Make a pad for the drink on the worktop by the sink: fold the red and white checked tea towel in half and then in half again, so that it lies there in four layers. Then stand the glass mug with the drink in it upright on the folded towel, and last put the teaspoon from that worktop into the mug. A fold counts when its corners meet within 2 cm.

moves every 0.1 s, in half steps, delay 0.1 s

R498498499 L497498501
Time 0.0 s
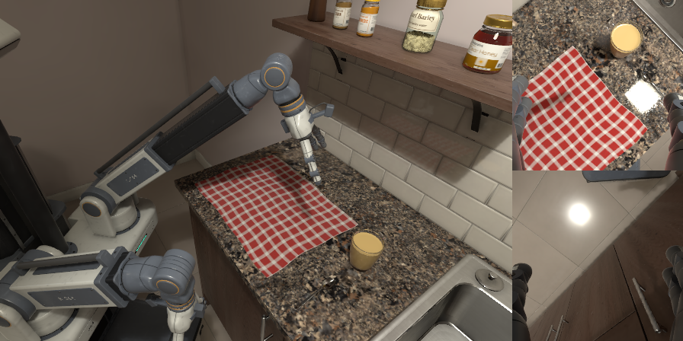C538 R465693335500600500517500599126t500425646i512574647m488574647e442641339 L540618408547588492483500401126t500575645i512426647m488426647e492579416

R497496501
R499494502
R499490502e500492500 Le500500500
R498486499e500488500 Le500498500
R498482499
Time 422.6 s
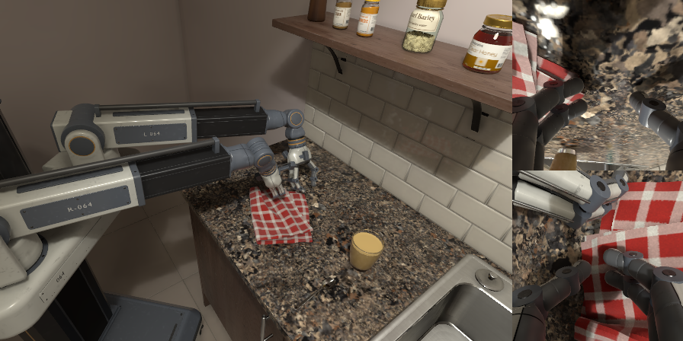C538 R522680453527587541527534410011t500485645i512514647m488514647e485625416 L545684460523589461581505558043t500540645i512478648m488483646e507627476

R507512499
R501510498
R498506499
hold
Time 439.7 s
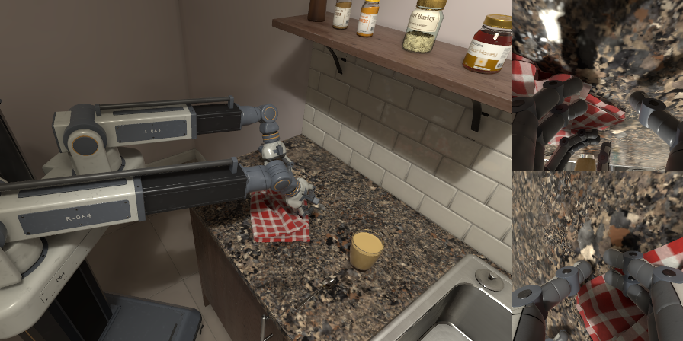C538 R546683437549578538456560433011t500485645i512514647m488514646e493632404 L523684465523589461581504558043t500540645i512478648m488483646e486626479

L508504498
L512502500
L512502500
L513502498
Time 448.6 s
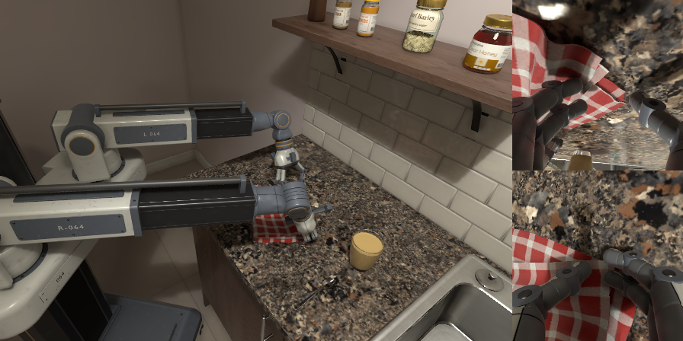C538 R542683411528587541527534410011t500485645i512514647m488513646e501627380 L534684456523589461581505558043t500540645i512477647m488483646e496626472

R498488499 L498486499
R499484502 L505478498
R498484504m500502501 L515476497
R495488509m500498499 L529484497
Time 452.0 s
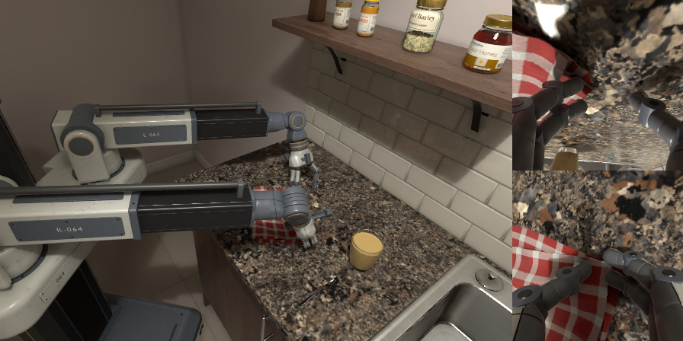C538 R541682405528587541527534410011t500485645i512514647m488514646e500627375 L546684456523589461581505558043t500540645i512478647m488483646e508627473

R500498491
hold
hold
hold
R496488503
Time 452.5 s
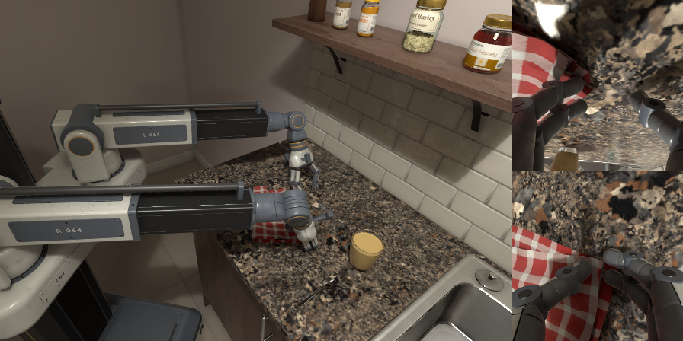C538 R541683404528587541527534410011t500485645i512514647m488514647e500627374 L546684456523589461581505558043t500540645i512478647m488483646e508627473

R497480505
R495482518
R494492528
R491498534
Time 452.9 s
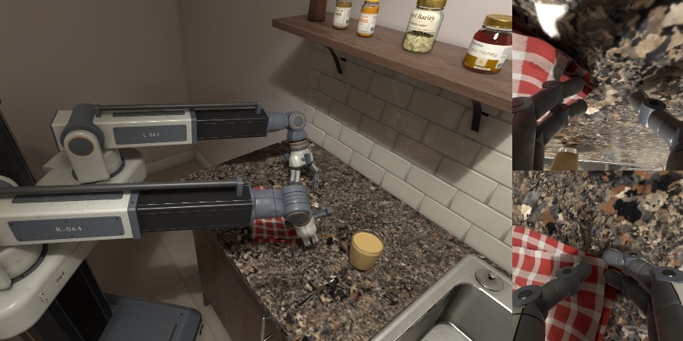C538 R541680407528587541527534410011t500485645i512514647m488514647e499624377 L546684456523589461581505558043t500540645i512478647m488483646e508627473

R493502530
R494508519
R497512505
R498510495
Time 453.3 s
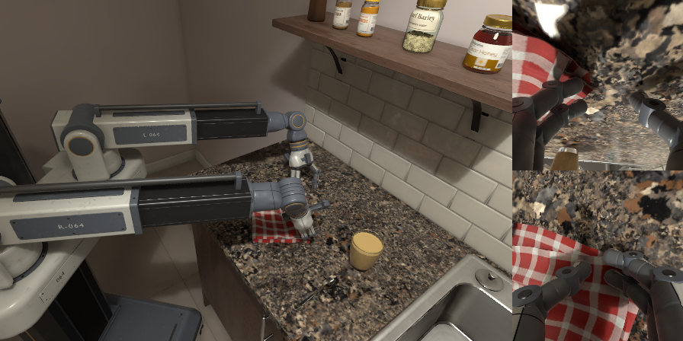C538 R539681412528587541527534410011t500485645i512514647m488514647e498626381 L546684456523589461581505558043t500540645i512478647m488483646e508627473

R500504491
R500500488
R500498488
R500498487m500501500
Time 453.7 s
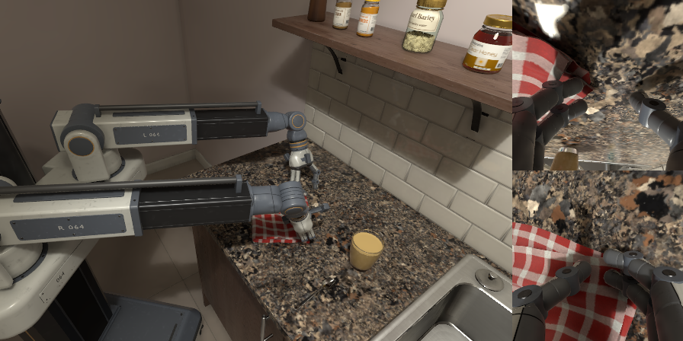C538 R540683410528587541527534410011t500485645i512514647m488513647e498627379 L546684456523589461581505558043t500540645i512478647m488483646e508627473

R500498487
R500498487
R500498488
R500498488m500502500
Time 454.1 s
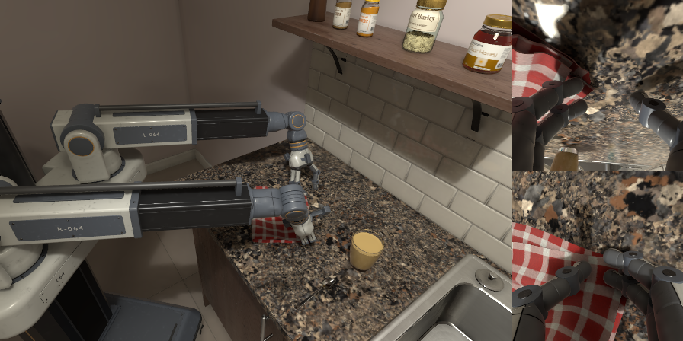C538 R540683407528587541527534410011t500485645i512514647m488513646e499627377 L546684456523589461581505558043t500540645i512478647m488483646e508627473

R500498488
R500498491
hold
hold
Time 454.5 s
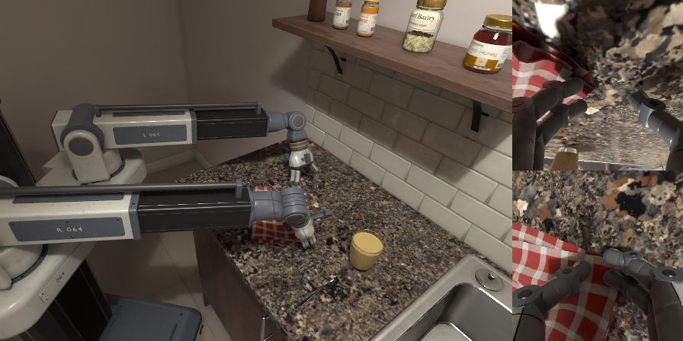C538 R540683406528587541527534410011t500485645i512514647m488513646e499627375 L546684456523589461581505558043t500540645i512478647m488483646e508627473

Rm500503501
hold
R498496499
R497486501
R495474502
R485472515m500500501
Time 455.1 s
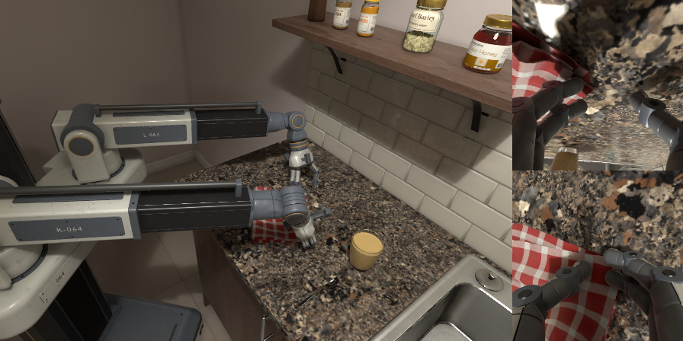C538 R540680406528587541527534410012t500485645i512514647m488516647e498625376 L546684456523589461581505558043t500540645i512478647m488483646e508627473

R472478530m500499500
R462484545
R456486556
R452486558
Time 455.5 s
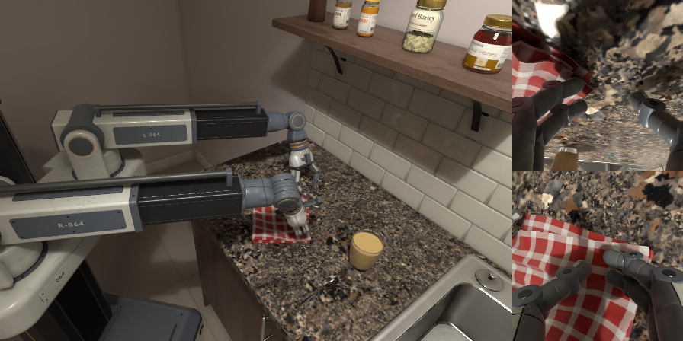C538 R533677415528587541527534410012t500485645i512514647m488515647e492622383 L546684456523589461581505558043t500540645i512478647m488483646e508627473

R451486560m500499500
R451486560
R452488558
R455492557
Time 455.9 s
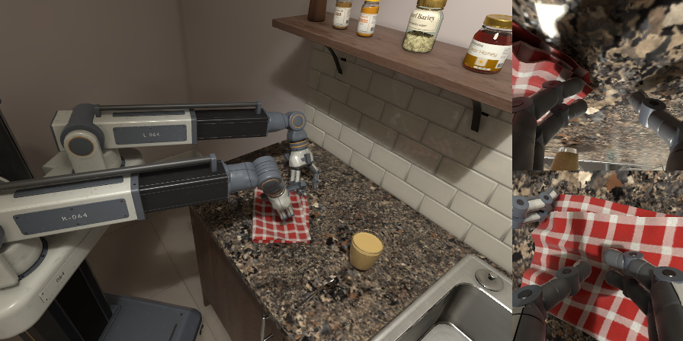C538 R522674428528587541527534410012t500485645i512514647m488514647e482620393 L546684456523589461581505558043t500540645i512478647m488483646e508627473

R458496557
R458498557
R459500555
R459504555
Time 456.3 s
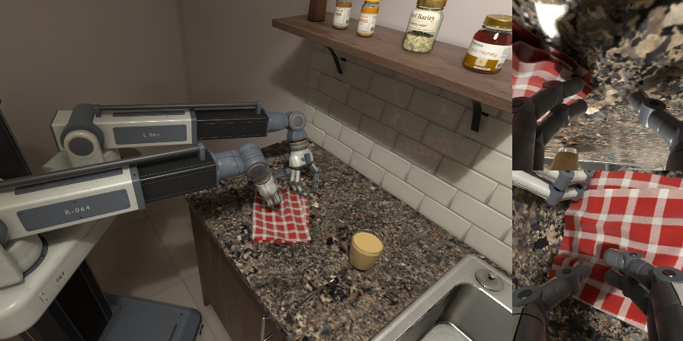C538 R514674440528587541527534410011t500485645i512514647m488514647e474620403 L546684456523589461581505558043t500540645i512478647m488483646e508627473

R461504554
R465502547
R470500538
R480500523
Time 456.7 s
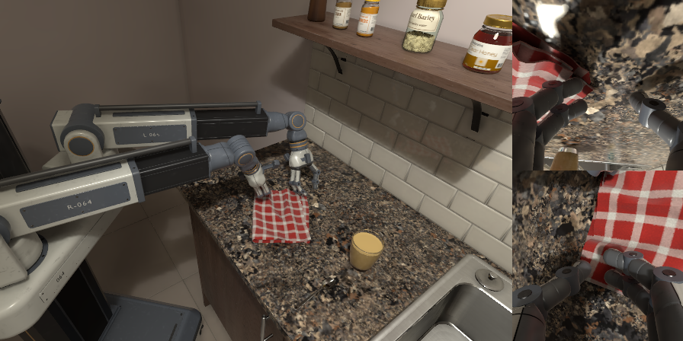C538 R506675450528587541527534410011t500485645i512514647m488514647e468621412 L546684456523589461581505558043t500540645i512478647m488483646e508627473

hold
hold
hold
L500494500
L500484500
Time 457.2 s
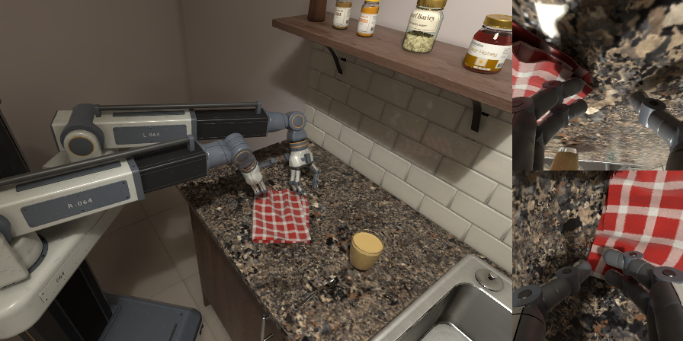C538 R505675451528587541527534410011t500485645i512514647m488514647e467621413 L546684456523589461581505558043t500540645i512478647m488483646e508626473

L500478500
R498496499 L498476504
L493480510
L488484518
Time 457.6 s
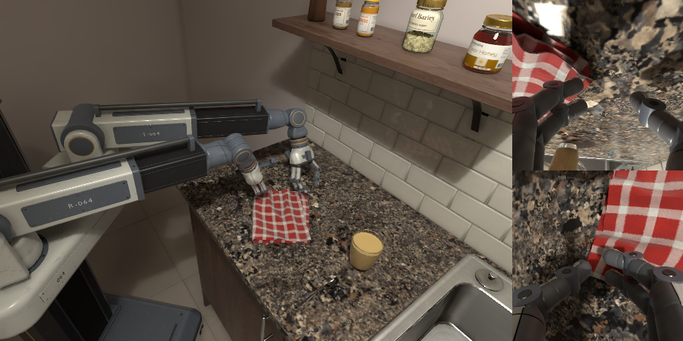C538 R506675451528587541527534410011t500485645i512514647m488514647e467621413 L547680457523589461581504558042t500540645i512478647m488483646e508623473

L487486520
L488488518
L492492511
hold
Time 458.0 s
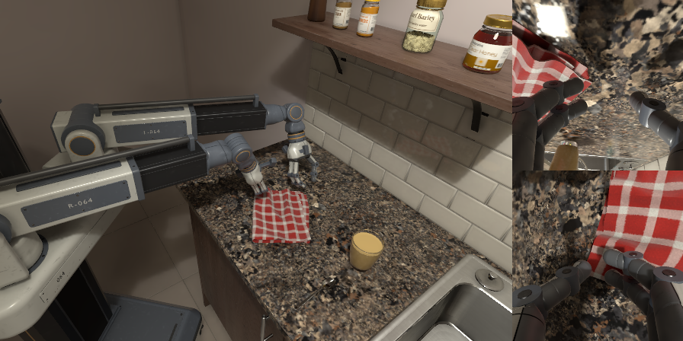C538 R506675451528587541527534410011t500485645i512514647m488514647e467621413 L544678461523589461581504558042t500540645i512478647m488483646e506622477

hold
hold
L483498502
L468500508
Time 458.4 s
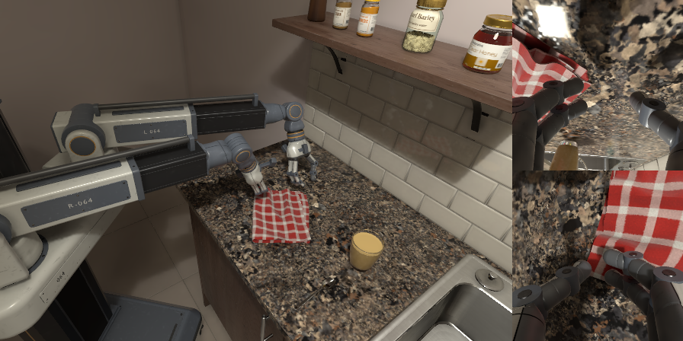C538 R506675451528587541527534410011t500485645i512514647m488514647e467621413 L543678461523589461581504558042t500540645i512478647m488483646e505622477

L459502509
L457502508
L456502510
L456502510
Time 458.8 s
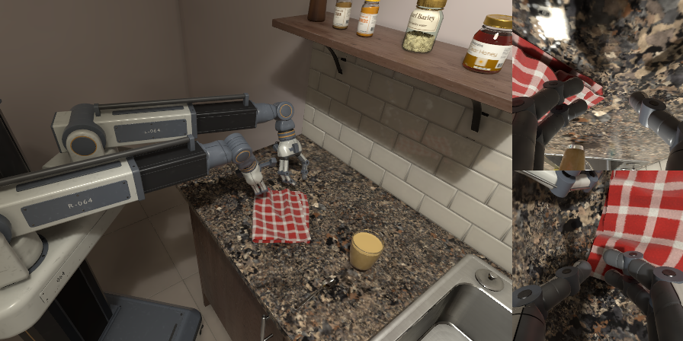C538 R505675451528587541527534410011t500485645i512514647m488514647e467621413 L534679464524589461581504558042t500540645i512478647m488483646e496623479

L459502509
L464502508
L479500505
L493498501
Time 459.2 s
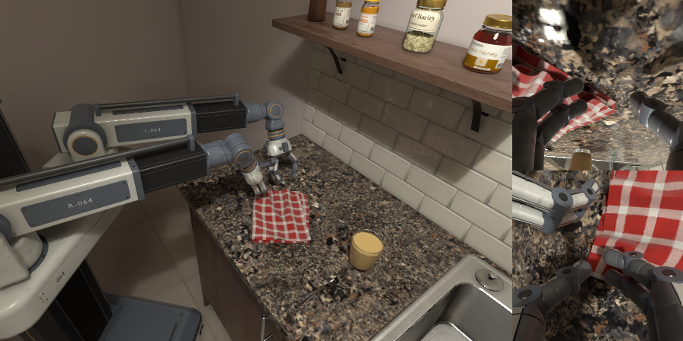C538 R505675451528587541527534410011t500485645i512514647m488514647e467621413 L527680466524589461581504558042t500540645i512478647m488483646e490623480

L498498499
hold
L501496498
R507498499 L515494494
R513498500 L532494492
R520500502 L542494489
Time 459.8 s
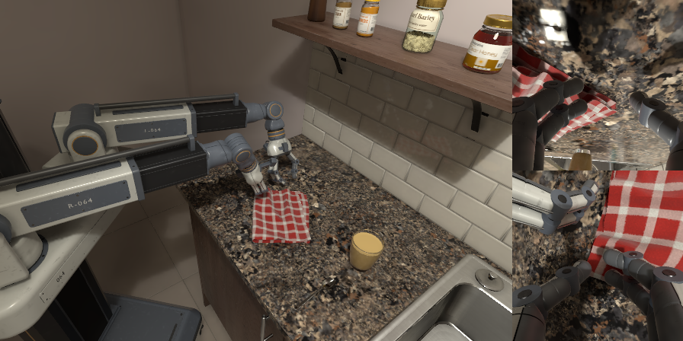C538 R507675451528587541527534410011t500485645i512514647m488514647e469621413 L530680465523589461581504558042t500540645i512478647m488483646e493623479

R522500501 L545494488
R523500499 L543494487
R525502500 L541496488
R530504500 L534500487
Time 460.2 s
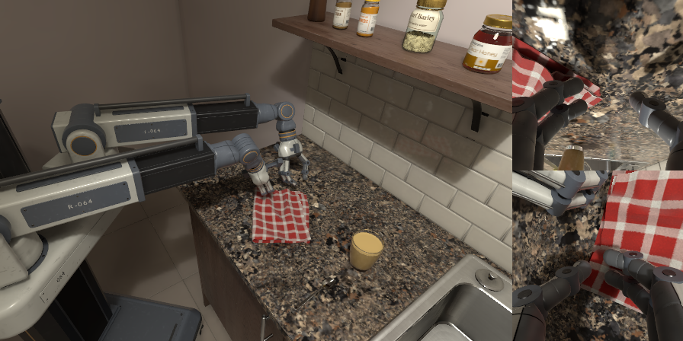C538 R512676452528587541527534410011t500485645i512514647m488514647e474621414 L540680463523589461581504558042t500540645i512478647m488483646e503623478

R532506499 L529504484
R530510500 L524506486
R523512499 L517506489
R512514500 L508508493
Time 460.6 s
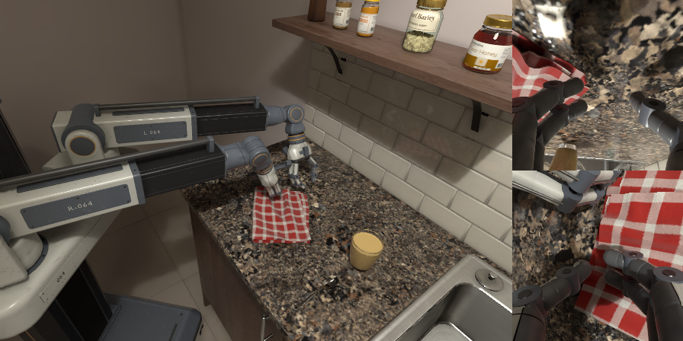C538 R519679452528587541527534410011t500485645i512514647m488514647e481624414 L546681460523589461581504558042t500540645i512478647m488483646e508624476

R503516499 L502510496
R498516499 L499512497
R496512498 L496512498
R496506498
